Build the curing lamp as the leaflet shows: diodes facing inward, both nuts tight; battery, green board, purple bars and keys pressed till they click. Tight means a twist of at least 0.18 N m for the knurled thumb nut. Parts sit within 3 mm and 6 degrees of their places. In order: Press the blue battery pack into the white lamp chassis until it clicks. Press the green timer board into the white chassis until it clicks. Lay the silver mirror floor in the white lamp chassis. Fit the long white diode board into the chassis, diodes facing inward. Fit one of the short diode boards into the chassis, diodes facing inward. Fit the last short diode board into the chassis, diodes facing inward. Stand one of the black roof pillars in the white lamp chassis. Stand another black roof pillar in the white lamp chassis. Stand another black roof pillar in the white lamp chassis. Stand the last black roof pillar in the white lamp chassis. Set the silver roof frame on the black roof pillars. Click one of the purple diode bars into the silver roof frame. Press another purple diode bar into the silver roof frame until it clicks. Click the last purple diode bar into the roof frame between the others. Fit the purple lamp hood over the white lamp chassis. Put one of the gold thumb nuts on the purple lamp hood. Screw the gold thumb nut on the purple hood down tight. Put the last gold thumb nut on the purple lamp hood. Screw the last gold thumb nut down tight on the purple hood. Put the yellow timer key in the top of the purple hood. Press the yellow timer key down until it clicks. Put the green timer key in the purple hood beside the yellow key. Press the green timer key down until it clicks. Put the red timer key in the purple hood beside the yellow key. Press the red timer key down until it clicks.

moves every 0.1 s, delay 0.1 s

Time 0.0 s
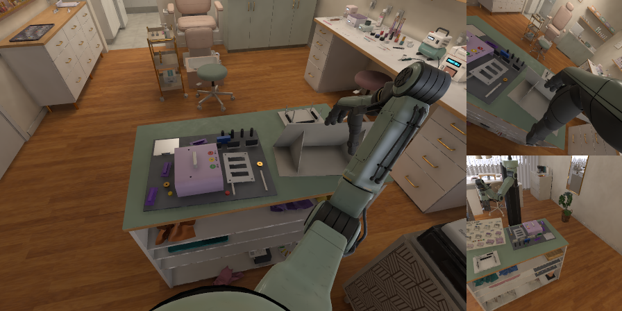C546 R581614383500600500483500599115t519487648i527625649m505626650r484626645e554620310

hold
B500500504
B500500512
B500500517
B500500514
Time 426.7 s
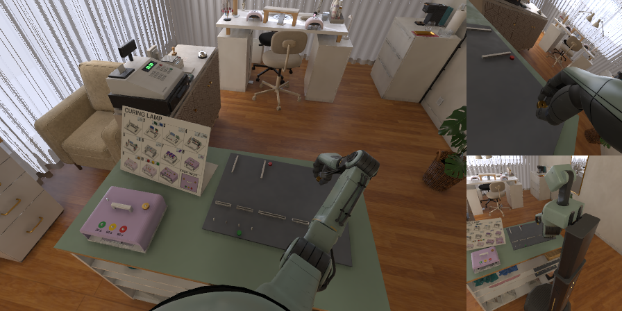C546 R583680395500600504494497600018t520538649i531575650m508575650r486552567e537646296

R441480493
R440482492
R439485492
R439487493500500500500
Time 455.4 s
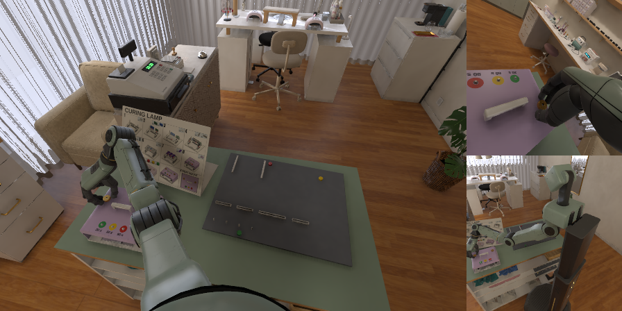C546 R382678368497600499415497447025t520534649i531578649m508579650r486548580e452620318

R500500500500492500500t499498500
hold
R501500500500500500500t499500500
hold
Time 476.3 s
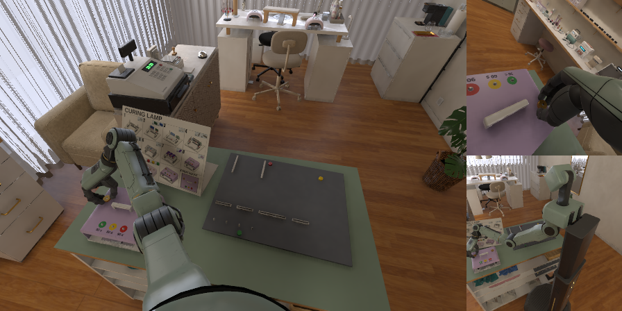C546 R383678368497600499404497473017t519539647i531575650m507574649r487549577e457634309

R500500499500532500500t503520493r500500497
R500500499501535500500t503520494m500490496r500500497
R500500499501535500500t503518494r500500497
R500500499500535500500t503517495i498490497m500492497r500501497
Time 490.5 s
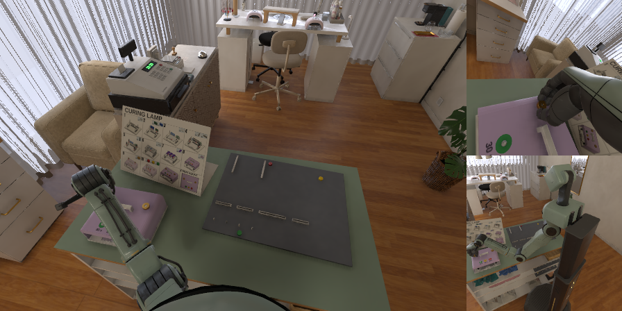C546 R382678367498600503456497590016t518538648i531573650m508574650r487551568e457652283

R499500499501536499500t505516495i498491496m499491496
R499500499500537499500t505515496i498492497
R499500499500538499500t507514496
R500500499500539499500t508515496m499489496
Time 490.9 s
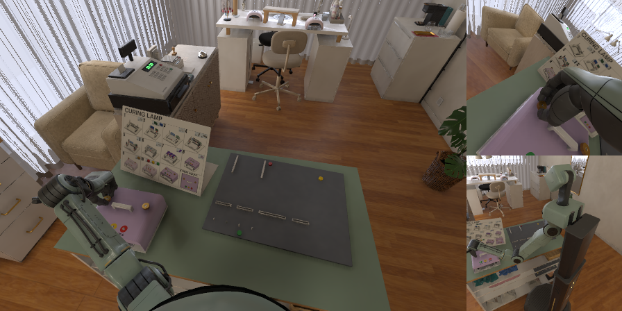C546 R382678367499600503510497599016t515538648i531573650m508574650r487551567e446646284

R500500499500536499500t510517495i498491497
R499500499500521499500t511518495i498490497
Rt511517495
Rm500492496
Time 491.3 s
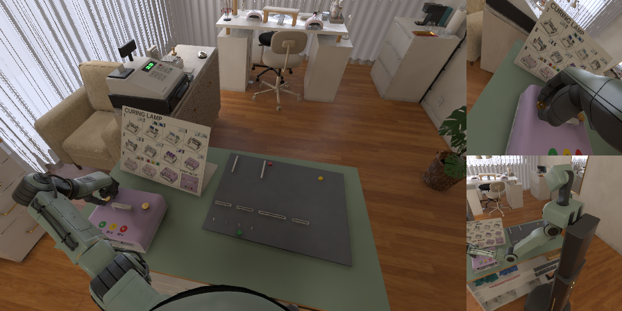C546 R382678367501600503549496587015t515539648i531573650m508572650r487551567e438638287

Rt512516496
hold
Rm500493497
R498500500499502500500t512515496i498490497
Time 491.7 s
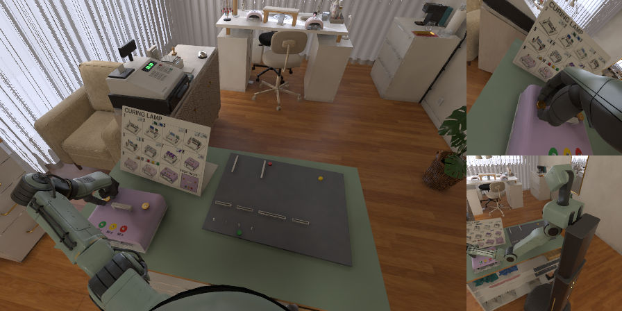C546 R382678367502600503549496587016t518538648i531573650m508573650r487551567e438638287

R499500500499507500500t508515496
R499500500500511500500
R499500500500511500500
R499500500500509500500
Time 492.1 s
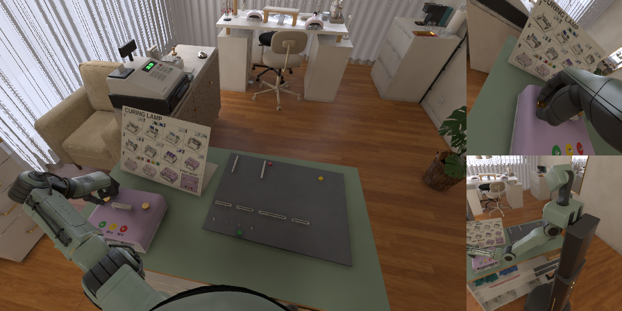C546 R382678367502600503560497580016t519538648i531573650m508573650r487551567e435634289

hold
R499500500500502500500
hold
hold
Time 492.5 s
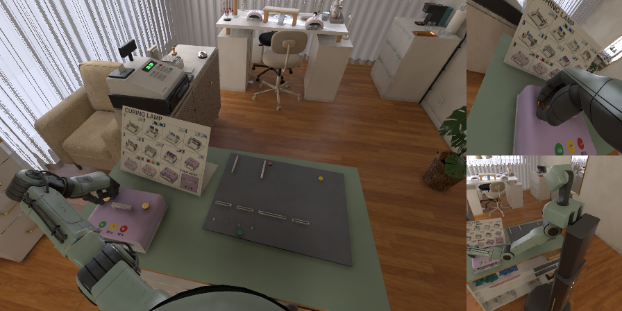C546 R382678367502600503563497577017t518538648i531573650m508574650r487551567e434632289

Rt506510497i498494498m500494498
Rt502503499i499498499m500498499
Rt500499500i500501500m500501500
R500500499
Rt500499500i500501500
Ri500501500m500500499
Rt500496500i500503500m500503500
Rt501493500i499508499m500507499r500498504
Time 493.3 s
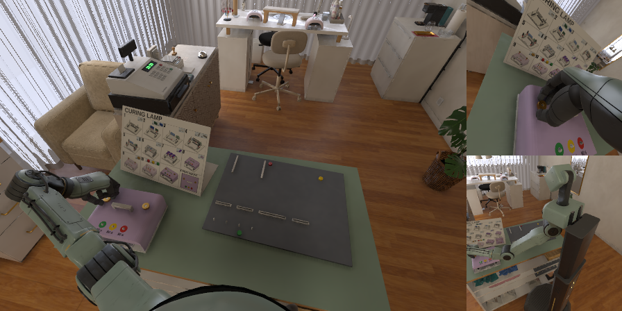C546 R382678367502600503564497577021t518536648i532575650m508576650r487551567e434632289

Rt501492500i499508499m500507499r500497507
Rt501493501i499505500m500504500r500498510
Rt501499500i500501500m500500501r500499507
Rt500502500m500499500r500500505
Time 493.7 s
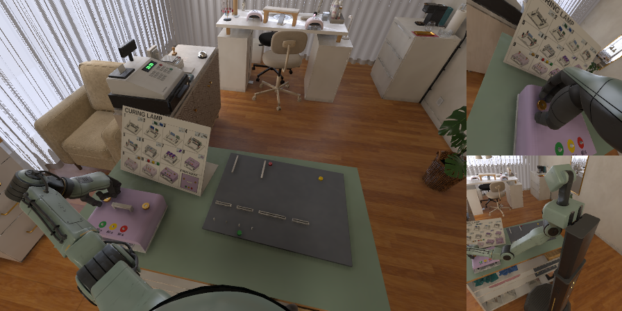C546 R382678367502600503564497577036t519528649i531583650m508583650r487548575e434632289

Ri500499500m500499500r500500503
R500499500t500502500
R500498500
R500495500
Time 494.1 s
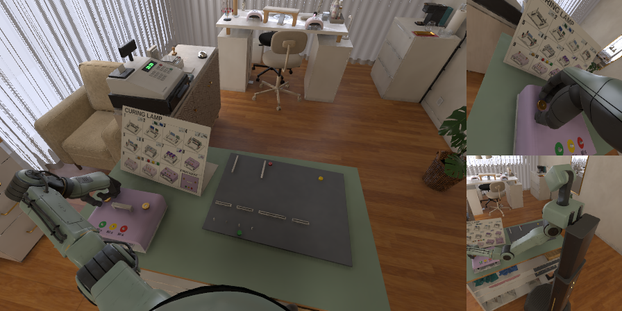C546 R382677367502600503564497577033t519530648i531582650m508582650r487548579e434632289

R500491500
R500487500
R500485500
R500488500
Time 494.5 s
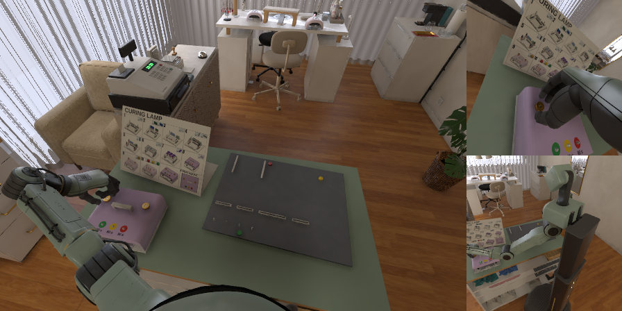C546 R382673367502600503564497577033t519531648i531582650m508582650r487548579e433631290

R501492500
hold
R500499501
hold
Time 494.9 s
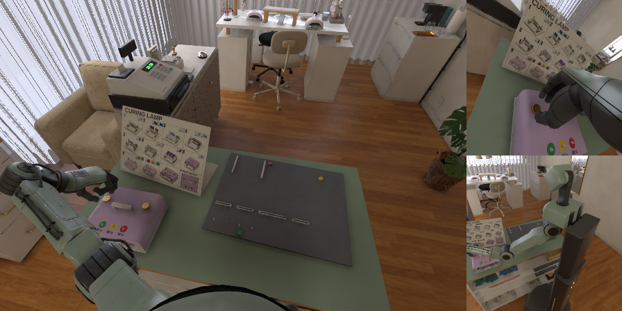C546 R382670367502600503564497577033t519531648i531582650m508582650r487549579e433631290

hold
hold
Rt500494501i499507502m499494496
Rt499481503i496522503m498479482
Rt500466501i496535501m499470459
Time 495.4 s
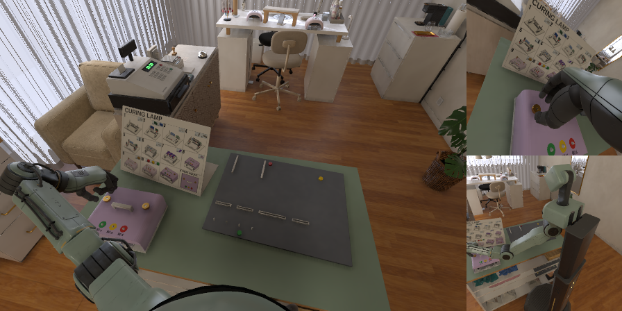C546 R382670367502600503564497577039t519524650i530590652m507574644r487548579e433631290

Rt500464498i493531498m501478448
Rt501474496i493522495m501491463
Ri494510497m501500480
Ri496505498m500501493
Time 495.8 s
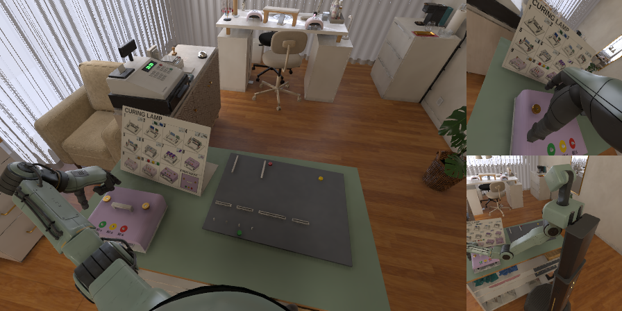C546 R382670367502600503564497577080t519489648i521624649m508552593r487548579e433631290

hold
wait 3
R501500500t500502501i500497501
R506500501t500509502i500491502
R513500502t500512501i500487501
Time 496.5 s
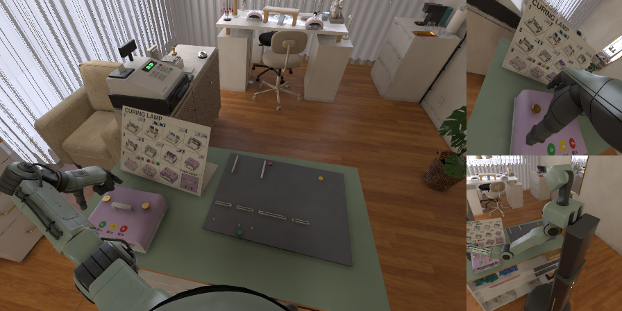C546 R383670367502600503564497577079t520489648i519622649m508553590r487548579e434632290

R522501504t500514501i500487501
R531502506t500510500i500489500
R541503508t500509500i500490500
R549503509t500509499i500489494
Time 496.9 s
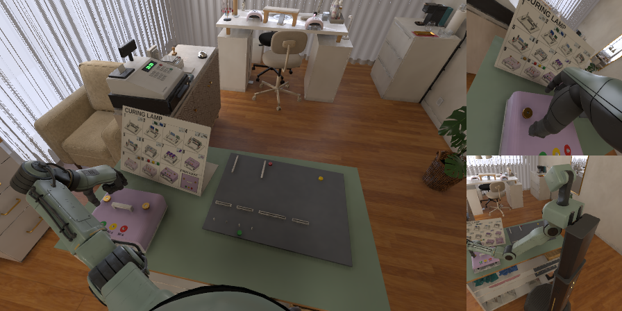C546 R393671369501600503564497577058t520503649i520607650m508553590r487548579e442640289

R555503510499501500500t500510494i501489489
R559504511t500511489i502490484
R560504512t501510484i502491486
R560504512i501497492
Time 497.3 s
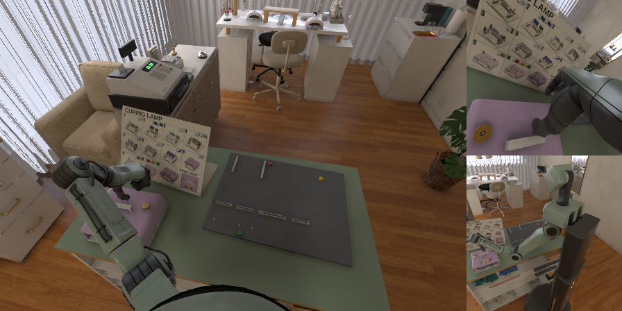C546 R418672374501600502564498577037t520517641i521592636m508553590r487548579e457649288

R560503511t502504490i501497496
R560503511t501505495i500497499
R561504511
R560504511i500498500
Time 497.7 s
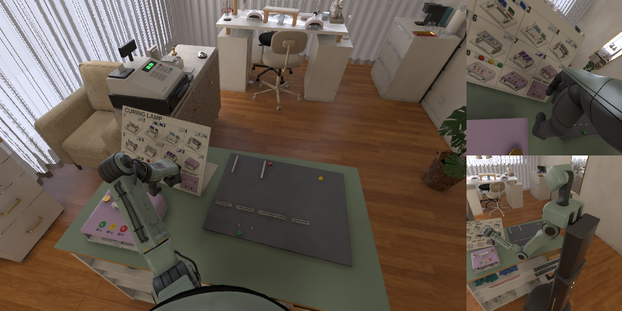C546 R445674379501600502564498577028t522523629i522587630m508553590r487548579e471656287

R560504511500501500500t500502500
R559503512t500500501i501497499m500500499
R560503511t500501500i500499500m500499500
R560503511
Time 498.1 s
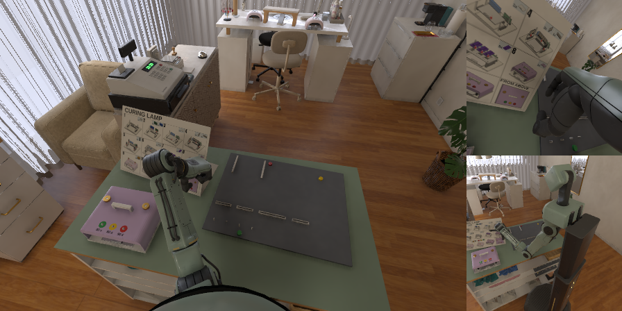C546 R471675385500600502564499576024t522526629i523585630m508553589r487549579e483659287

R560503511500501499500i499501500
R560503511i500501500
R560503511m500501500
R560503512
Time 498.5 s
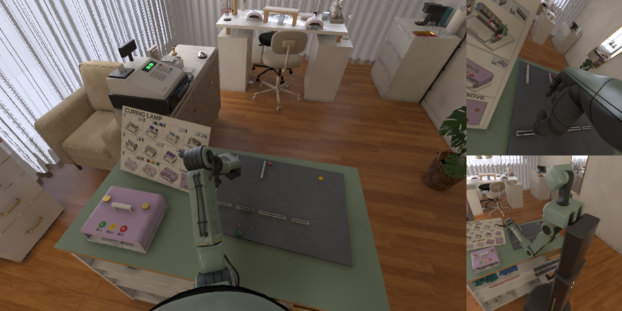C546 R498677390501600501565499576023t522526629i522586630m508552590r487549579e493659288

R560503512
R560503511500501500500
R559504511
R560503512
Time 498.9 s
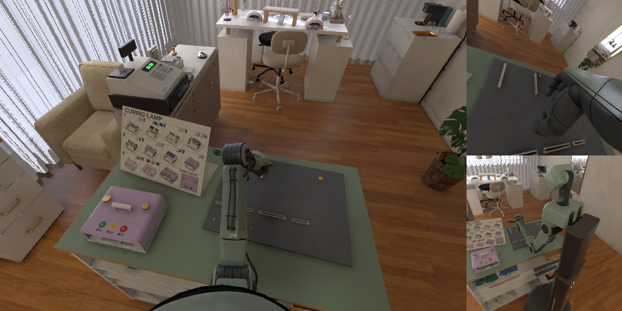C546 R525678395500600500565500576024t522526629i522586630m508553590r487549579e503657292

R560503511
R560503511
R560503512
R559503512
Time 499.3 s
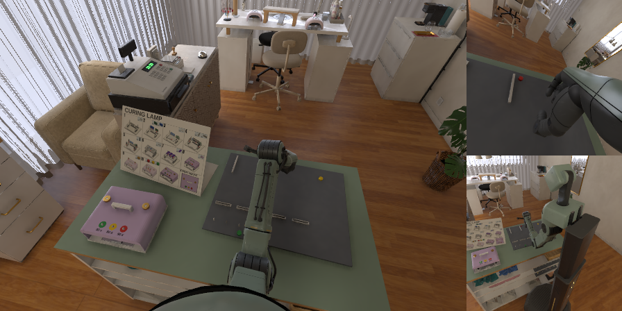C546 R551680400500600500565500576024t522526629i522586630m508553590r487549579e515652298

R559505512501501500500
R559508512
R556512511
R552516510
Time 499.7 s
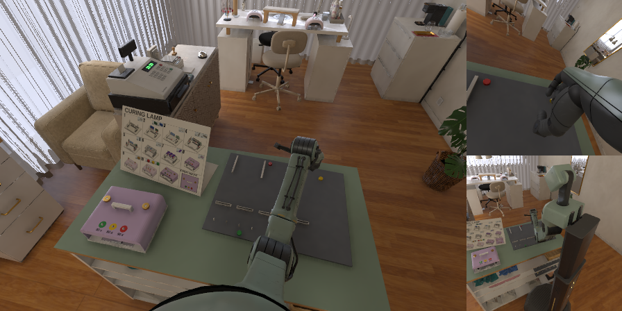C546 R578683405499600500566500575024t522526629i522586630m508553590r487549579e528644304

R544519509
R535521507
R523523505
R513522504
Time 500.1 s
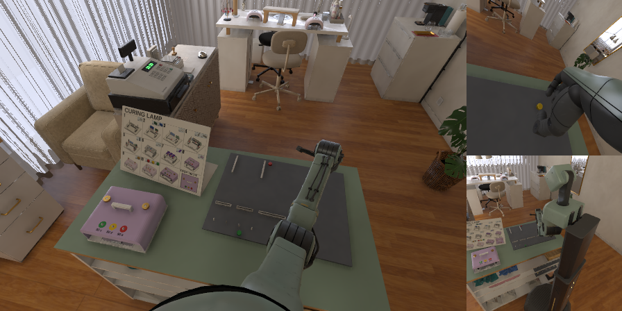C546 R596692408499600500566500575024t522526629i522586630m508553590r487549579e537635309

R505518503
R501513501
R499507501
hold
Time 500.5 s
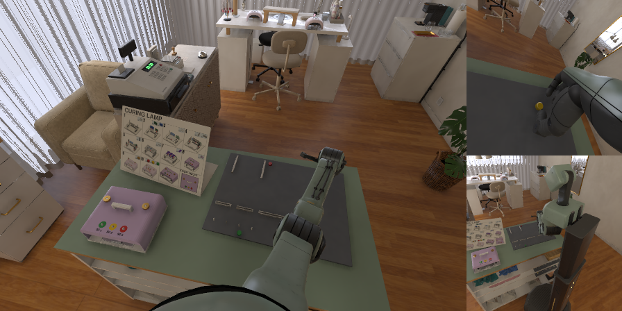C546 R599699409500600500566500575024t522526629i522586630m508553590r487549579e538634309

R499500500500500500500
hold
hold
R499505501t500502500i500498500
R498510501t500505500i500495500
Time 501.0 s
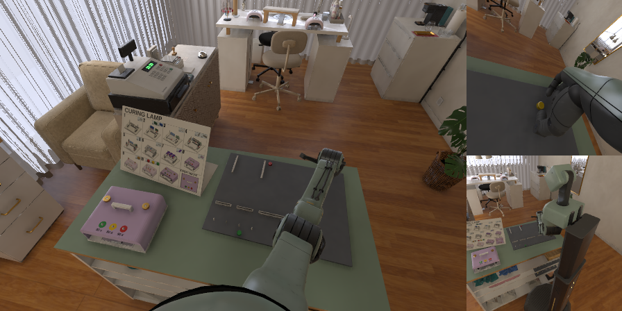C546 R599700409500600501566500575024t522526629i522586630m508553590r487549579e538634310

R499510501
R500508500i500495500
R500505500t500502500i500495500
hold
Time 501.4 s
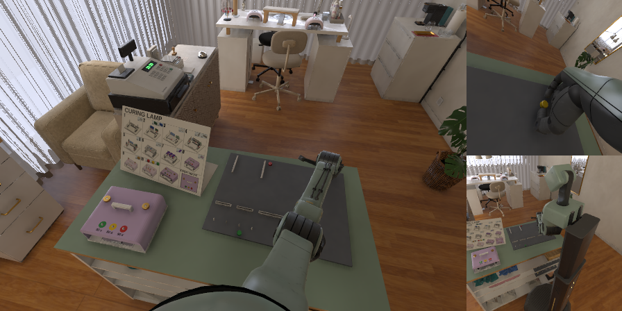C546 R598704409500600501566500575016t522531629i523580630m508553590r487549579e538633310

Rt500502500i500495501
R499501499499500500500t500503500i500495501
Rt500503500
Rt500504500i500495500
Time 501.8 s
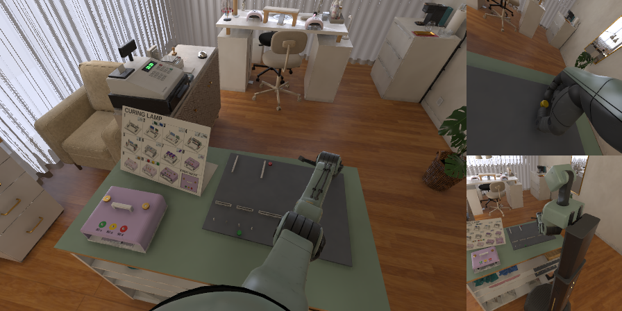C546 R598703409500600500566500575011t522534629i524575631m508553590r487549579e538633311

Rt500504500i500495500
Ri500495500
R500499500t500499499i500499500
R500497500t500501498i500498498m500500499
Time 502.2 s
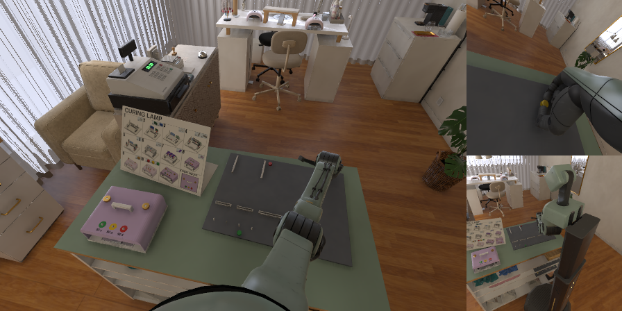C546 R598703409500600500566500575006t522537629i524571631m508553590r487549579e538633311

R500494500t501504497i501496497m500500496r500500497
R500491500t501506497i501495497
R500493500t501505498m500500496r500500496
Rt501505499i501494498m500500496r500500497
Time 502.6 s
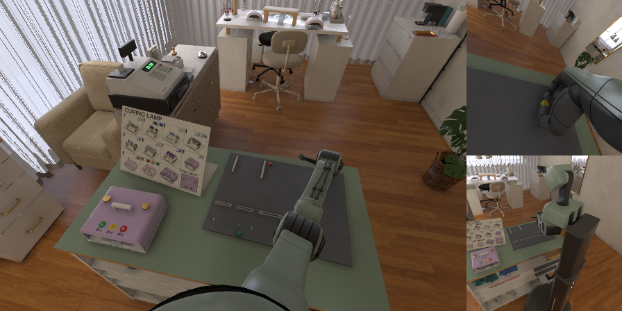C546 R598701409500600500566500575005t522538627i524570630m508553586r487549577e538633310

Rm500500496r500500497
Rm500500496r500500497
Rm500500496r500501497
hold
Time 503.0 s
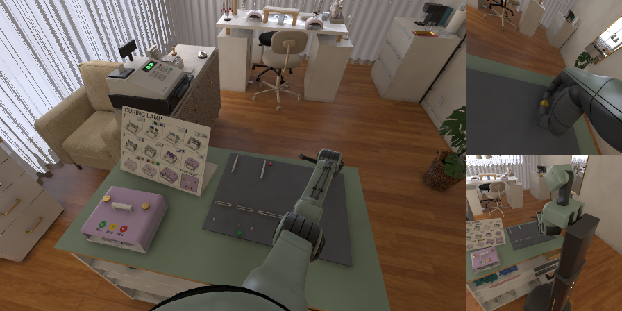C546 R598701409500600500566500575005t523538628i524570630m508553581r487549573e538633310

R500498500m500500497r500501497
R499493500m500500497r500501497
R497488499500499500500
R490482496500498500500m500501498r500501498
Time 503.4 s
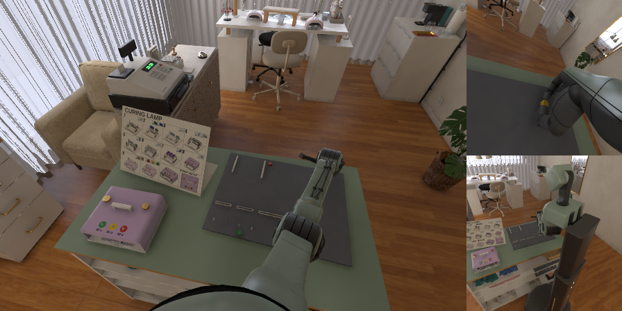C546 R598699409500600500566500575005t523538628i524570630m508553577r487550569e537634309

R481478494500497500500
R470479491500495500500
R463481488500493500500
R456483486500491500500
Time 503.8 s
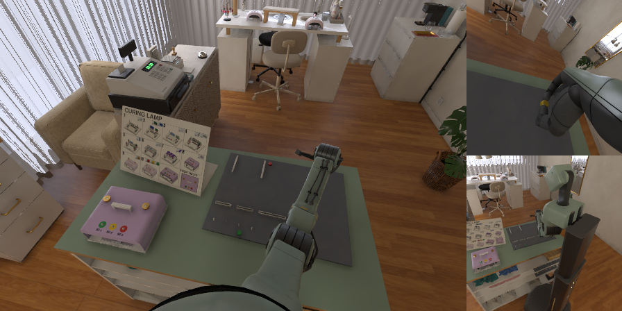C546 R588689406501600501561499579005t523538628i524570630m508554576r487551568e530644303

R449483484499490500500
R445485482499490501500
R444487482499490501500
R444489482499489501500
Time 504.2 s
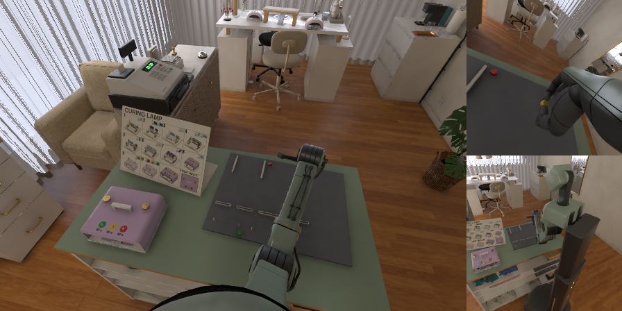C546 R566682398501600501550498587005t523538628i524570630m508554576r487551568e520654294

R443490482500489501500
R443492482499489501500
R443492482499489501500
R443493482499489501500
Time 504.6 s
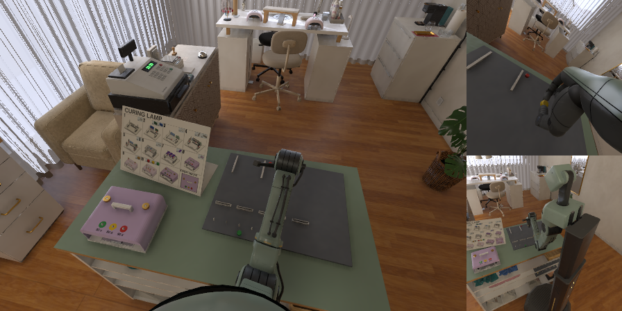C546 R542678390502600502535498594005t523538628i524570630m508554576r487551568e510660285

R443494481499489501500
R443494482500489501500
R443495482500489501500
R442496481499489501500
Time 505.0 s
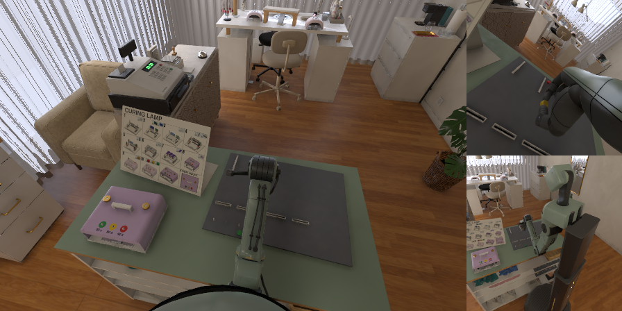C546 R517675382502600503519497598005t523538628i524570630m508554576r487551568e503664277

R442496481499489501500
R443496482500489501500
R443497482500490501500
R443497482500490501500
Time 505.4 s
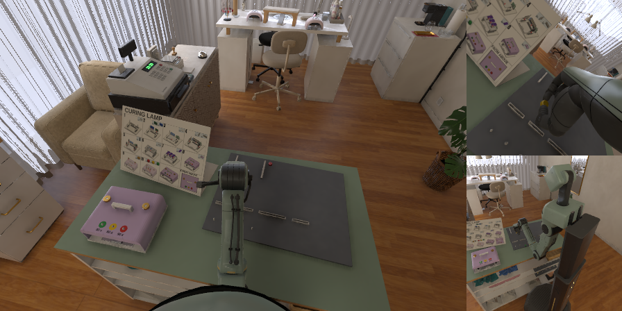C546 R492673374501600504503496600005t523538628i524570630m508554576r487551568e496666270

R442498481499489500500
R442498481499489501500
R443499482500489501500
R443499482500489501500
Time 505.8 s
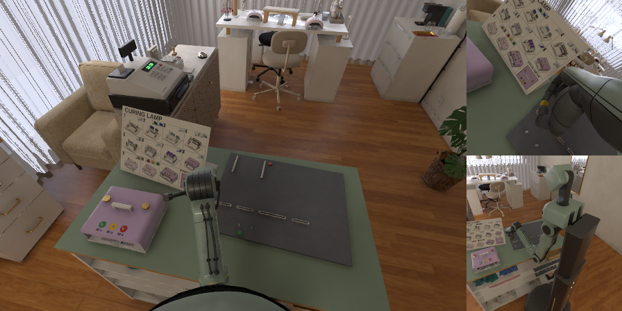C546 R467672365501600504487497599005t523538628i524570630m508554576r487551568e491667267

R443499481500489501500
R443499481500489501500
R442500482500489501500
R442501482500489501500
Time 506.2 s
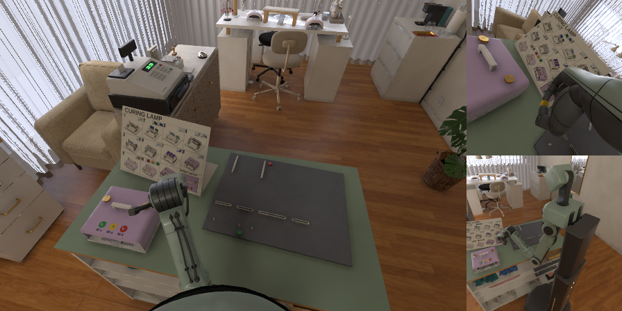C546 R442671357501600505471496596005t523538628i524570630m508554576r487551568e485666266

R443502481500489501500
R444503482500489501500
R445504482500490501500
R450506484500491501500
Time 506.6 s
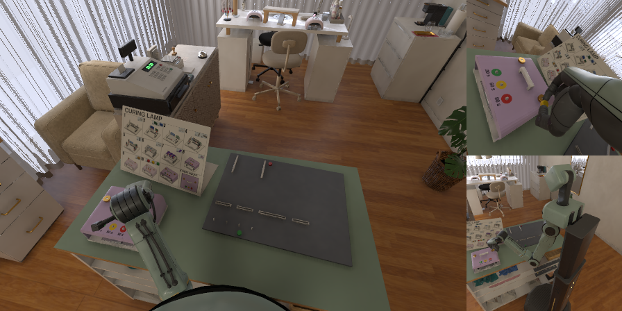C546 R417672349500600505456496590005t523538628i524570630m508554576r487551568e478665266

R457507486500491501500
R465508489500493502500
R473510491500495502500
R483511495500497501500
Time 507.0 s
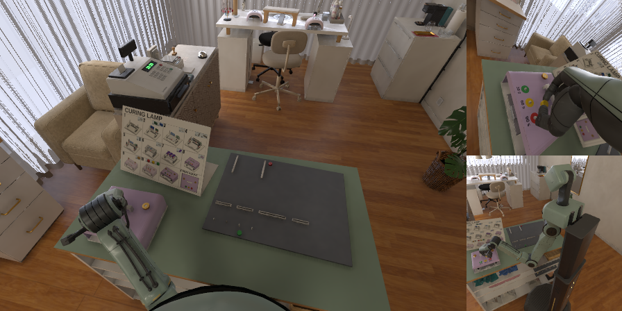C546 R400675343499600505446495584005t523538628i524570630m508554576r487551568e473664266

R493512498
R499509499
R500503500
hold
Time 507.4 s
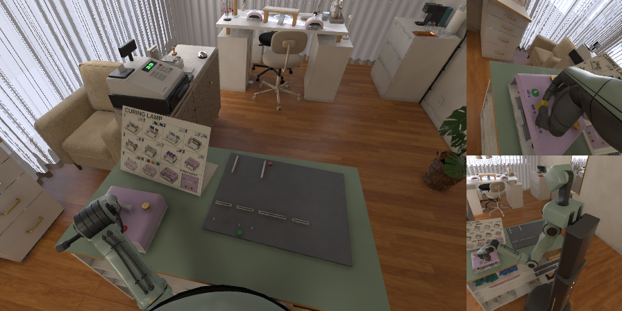C546 R397680342499600505445495583005t523538628i524570630m508554576r487551568e474664265

hold
R501502500
R501504500
R501504500
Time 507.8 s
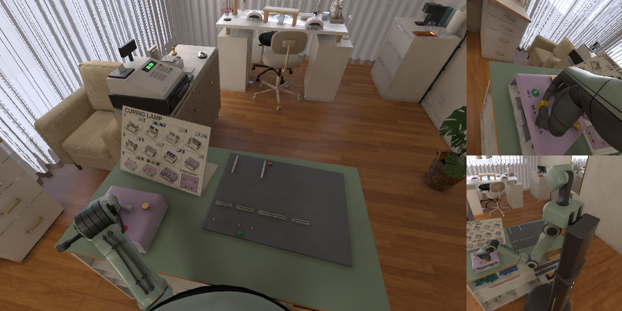C546 R397680342498600505445495583005t523538628i524570630m508554576r487551568e474664265

R500504499
R500504499
R500503500
R500504500
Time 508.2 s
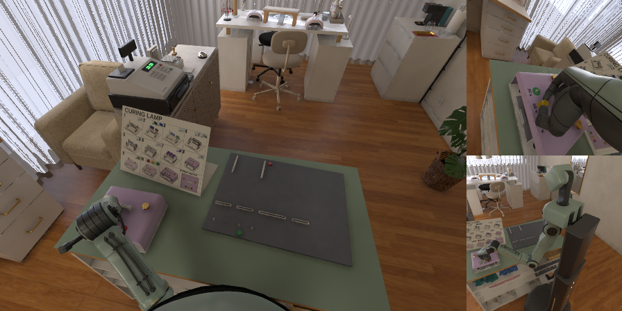C546 R397682342498600505445495583005t523538628i524570630m508554576r487551568e475665264

hold
R501503500
hold
hold
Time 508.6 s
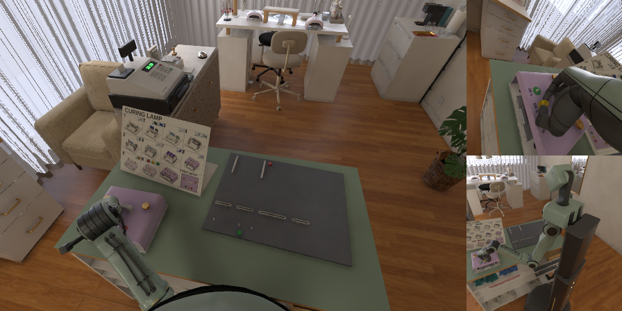C546 R397682342498600505445495583005t523538628i524570630m508554576r487551568e475665264

hold
R500501499t500502499i501497498
Rt499500500i500499500
R500500500t500499500i500501500
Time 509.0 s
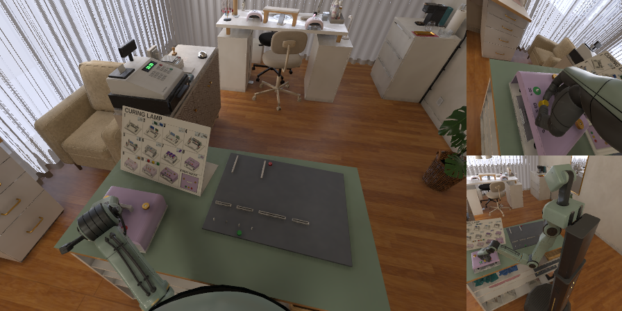C546 R397682342498600505445495583005t523538628i525570630m508554576r487551568e475665264

R500499500
R500497500t501498500i500501500
R500493500t500498500i500501500
R500490500t500494500i499505500m500500501r500500501
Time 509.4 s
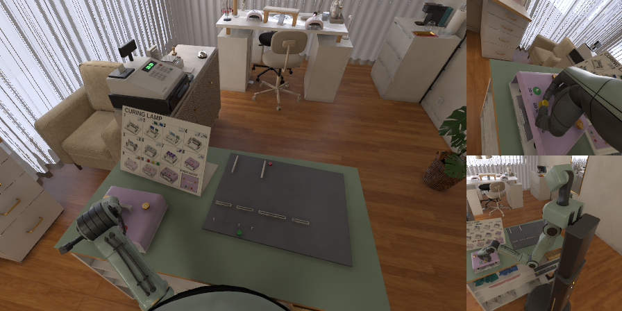C546 R397681342498600505445495583008t523536628i524571630m508554576r487551568e474665265

R499490502t500492502i499510500m500499506r500498506
R493490511t499491501i498513500m500498509r500499506
R488491519m500498509r500499507
R490499515t500498499m500500507r500499506
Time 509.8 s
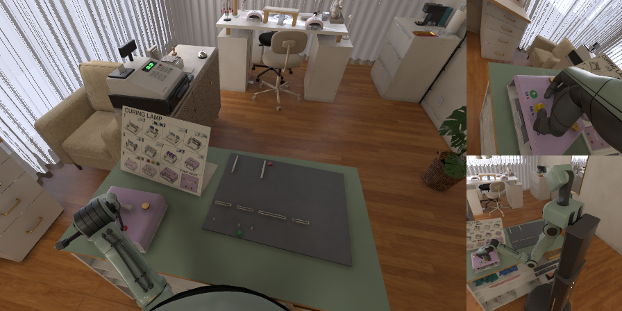C546 R395677345498600505445495583022t522527629i523583630m508552583r487549573e470662270

R496506506m500500505r500499505
R500508500
R502508499t500501500m500500502r500500502
R501508500
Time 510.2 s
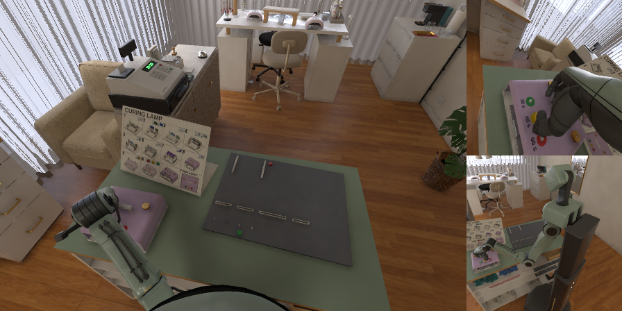C546 R393679348498600505445495583024t522526628i522586630m508552589r487548579e470662270

R500510500
R500509500
R500505500
R500501500t500499502
